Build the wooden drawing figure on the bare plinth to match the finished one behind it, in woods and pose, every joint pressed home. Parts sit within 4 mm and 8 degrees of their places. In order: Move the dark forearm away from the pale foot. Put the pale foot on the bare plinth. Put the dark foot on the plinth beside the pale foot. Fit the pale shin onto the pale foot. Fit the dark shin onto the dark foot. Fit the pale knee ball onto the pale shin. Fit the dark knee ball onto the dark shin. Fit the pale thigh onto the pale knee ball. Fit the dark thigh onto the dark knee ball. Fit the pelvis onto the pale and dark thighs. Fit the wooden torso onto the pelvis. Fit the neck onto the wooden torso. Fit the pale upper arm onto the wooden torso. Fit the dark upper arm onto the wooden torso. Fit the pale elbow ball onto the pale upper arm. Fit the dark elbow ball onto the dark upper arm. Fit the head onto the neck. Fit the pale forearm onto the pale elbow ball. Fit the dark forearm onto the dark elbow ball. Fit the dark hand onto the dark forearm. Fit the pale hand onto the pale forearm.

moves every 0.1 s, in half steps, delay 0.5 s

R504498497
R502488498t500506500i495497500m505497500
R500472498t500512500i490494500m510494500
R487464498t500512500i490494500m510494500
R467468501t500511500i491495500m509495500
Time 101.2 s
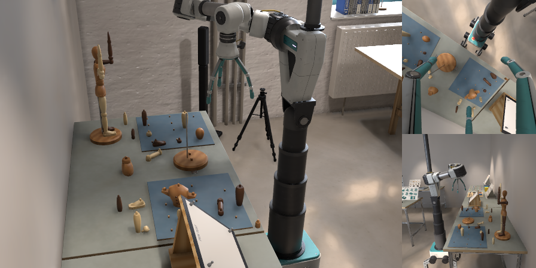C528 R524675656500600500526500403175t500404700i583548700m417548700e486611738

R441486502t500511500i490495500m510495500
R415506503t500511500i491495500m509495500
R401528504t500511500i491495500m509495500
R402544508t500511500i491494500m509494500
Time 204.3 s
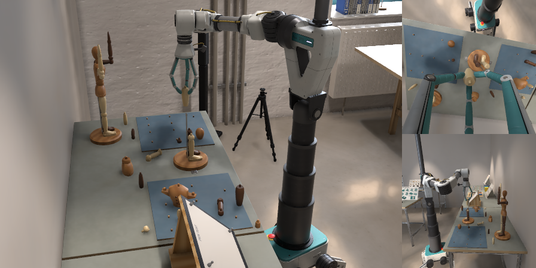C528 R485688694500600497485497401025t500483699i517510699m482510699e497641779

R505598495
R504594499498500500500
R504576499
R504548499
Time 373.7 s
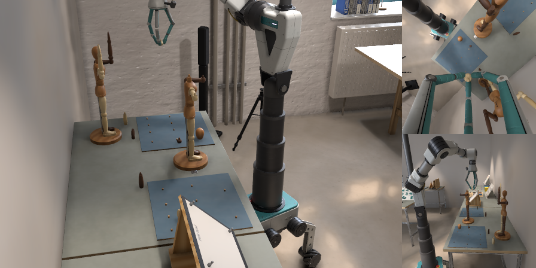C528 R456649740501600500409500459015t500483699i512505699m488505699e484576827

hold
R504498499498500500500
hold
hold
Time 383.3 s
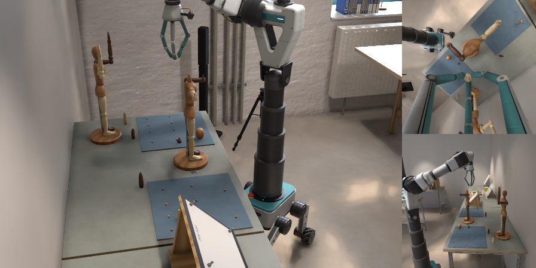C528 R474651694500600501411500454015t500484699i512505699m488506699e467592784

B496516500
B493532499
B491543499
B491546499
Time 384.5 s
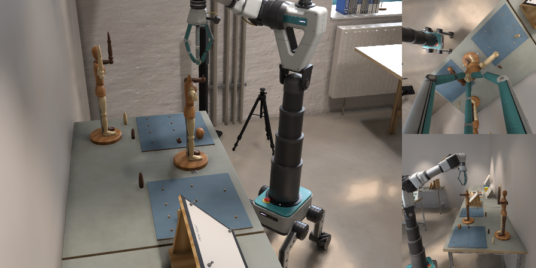C528 R500651680498600501411499454015t500484699i512506699m488505699e489594773

hold
hold
R506496499500500502500
hold
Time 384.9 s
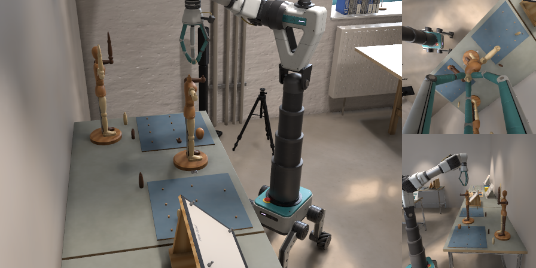C528 R492652685500600500411500454015t500484699i512506699m488505699e486594775

R499498504
hold
hold
R504486501
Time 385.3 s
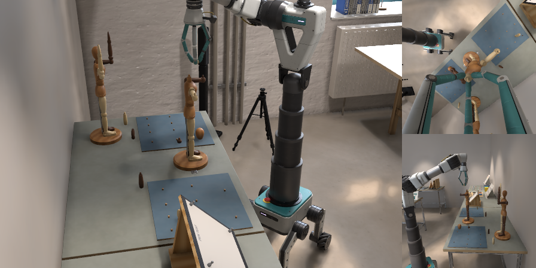C528 R495651683501600500411501454015t500484699i512506699m488505699e488594773

R505472503e497508496
R506472517t500514495m511491495e494504511
R506486538e491496535
R504504550500498500500e490484553
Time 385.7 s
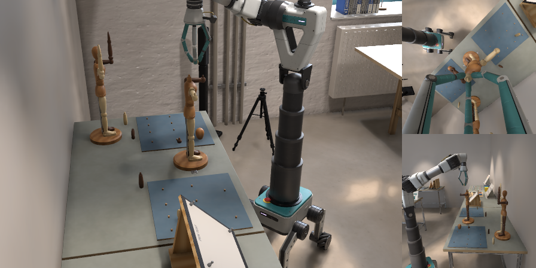C528 R495651683500600500411500454015t500484699i512506699m488505699e488594773

R505518552e491482557
R506522540e494486542
hold
hold
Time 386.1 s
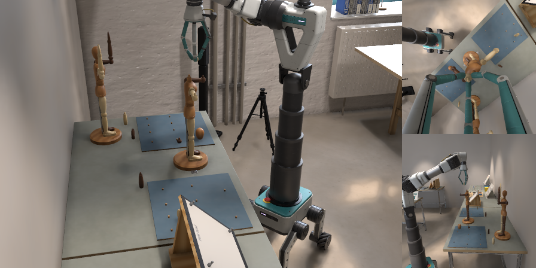C528 R495648684500600500411500454015t500484699i512506699m488505699e487594773

hold
hold
hold
B500499500
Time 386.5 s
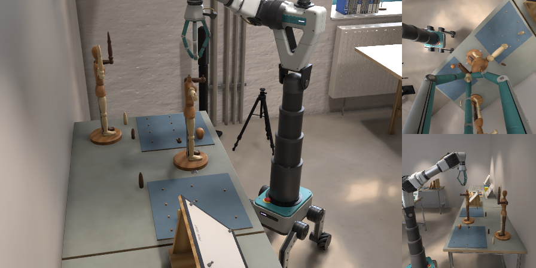C528 R495650692500600500412500453015t500484699i512506699m488505699e486591782

B502489500
B505474500
B507460501
B508455501
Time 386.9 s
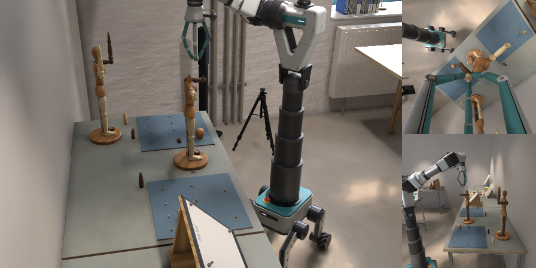C528 R495651693500600500412500453015t500484699i512506699m488505699e486590783

B507458500
B506469500
B503486500
hold
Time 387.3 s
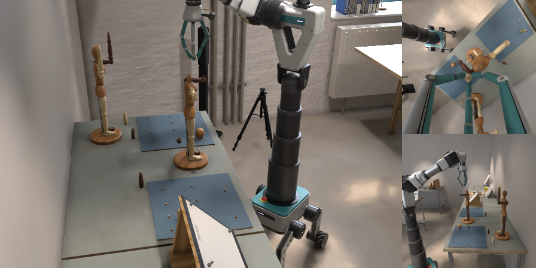C528 R489651696499600501412500453015t500484699i512506699m488505699e478591788

R534492479
hold
hold
hold
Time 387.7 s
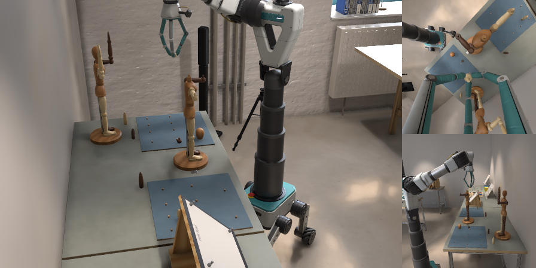C528 R470652707502600500411501454015t500484699i512506699m488505699e465591795

hold
hold
hold
hold
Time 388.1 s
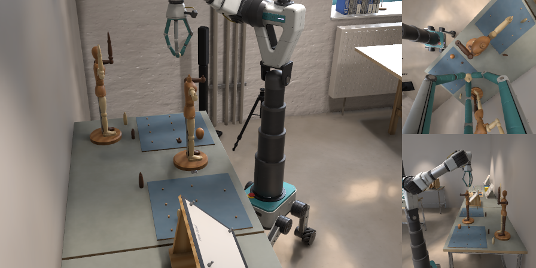C528 R478651702499600501412500453015t500484699i512506699m488505699e467590792

hold
hold
hold
R504482499e507486503
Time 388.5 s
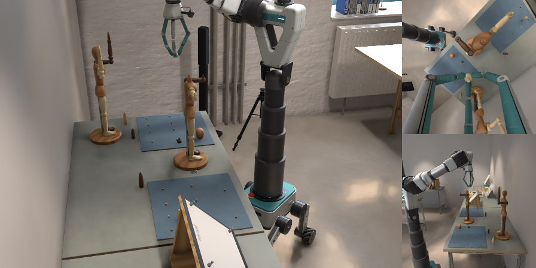C528 R474651705500600500412500453015t500484699i512506699m488505699e465591795

R503470495e516470499
R503472477
R505488456500498500500
R503510446e504522448
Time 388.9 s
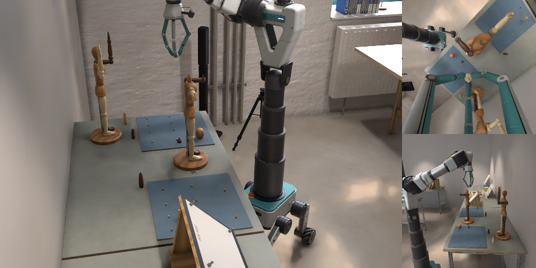C528 R475651704500600500412500453015t500484699i512506699m488505699e466590794

R502524449e485564446
R502520469500498500500e478568464
Ri487488494m512492495
R504500499
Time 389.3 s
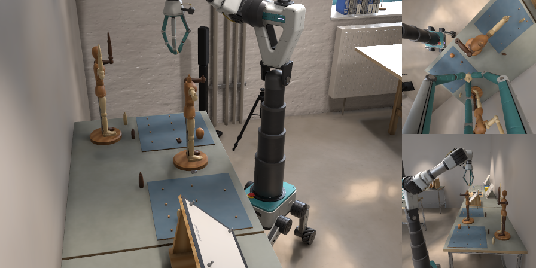C528 R475647702500600500412500453015t500484699i512506699m488505699e468586793

hold
hold
hold
B499504500
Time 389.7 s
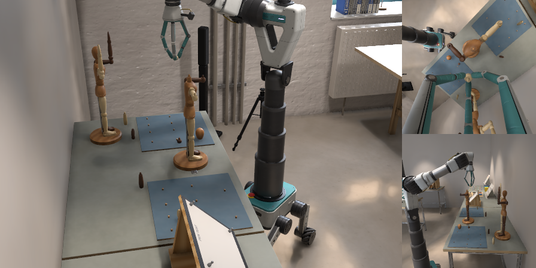C528 R474651694501600501412501452015t500484699i512506699m488506699e467595784

B498516500
B496532499
B494543499
B493546500
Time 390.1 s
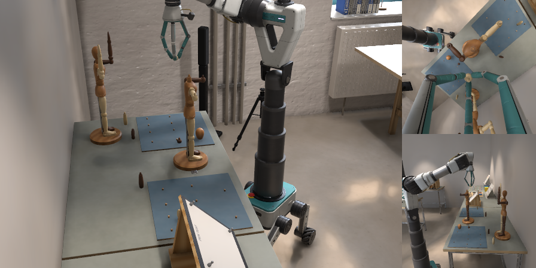C528 R475651694501600501412501452015t500484699i512505699m488506699e467595784

B494539500
R500498502500500502500 B497524500
hold
Rt501513496i486489494m511491495
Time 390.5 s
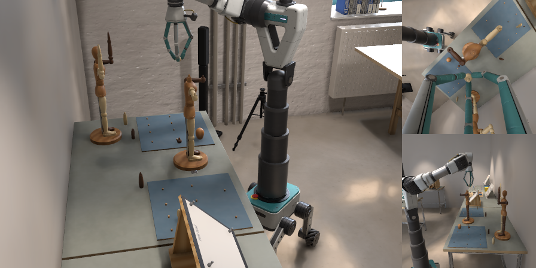C528 R480652691501600500412501452015t500484699i512505699m488506699e473595780

hold
hold
R508496498
hold
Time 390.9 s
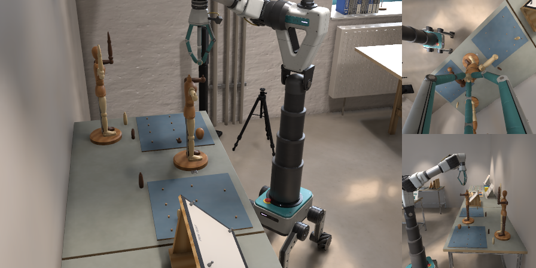C528 R499651679499600502412500452015t500484699i512505699m488506699e487595772

hold
hold
hold
hold
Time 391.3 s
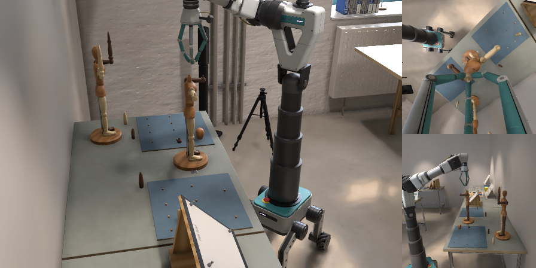C528 R492651685501600500412501452015t500484699i512506699m488506699e485595774

hold
hold
hold
R505496503
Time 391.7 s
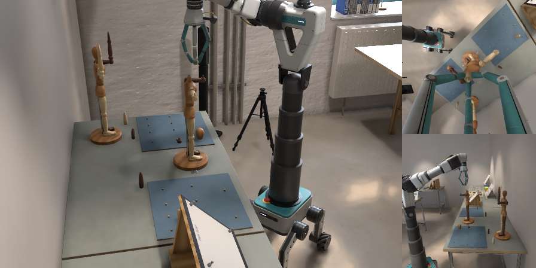C528 R495651682500600501412500452015t500484699i512506699m488506699e487595771

R504494509
R502490522e499484525
R502486538500498500500e500472541
R501484555e502460559
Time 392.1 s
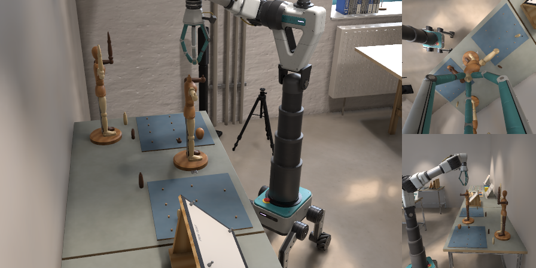C528 R494651683500600501412500452015t500484699i512506699m488506699e487595772

R500486571500498500500e501456577
R501492586e502454591
R504500599e505456605
R508510609e511460612
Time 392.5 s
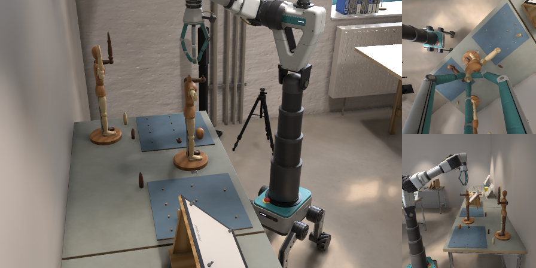C528 R494650685500600501412500452015t500484699i512506699m488506699e487594773

R513518614e514466618
R519526614e518472617
R527532613500502500500e519480613
R534536607e522486606
